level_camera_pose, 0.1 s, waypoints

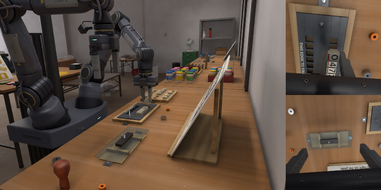R -124 106 708, 0 100 0, 37 0 93, 110. L 8 297 1014, 1 100 0, 92 0 -38, 24. Base. Camera 361, -1 26 97, 100 4 0
R469526427500600500537500593110 L502574504501600500592500462024 B500500500

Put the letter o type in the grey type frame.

L502578504499600500592501461013
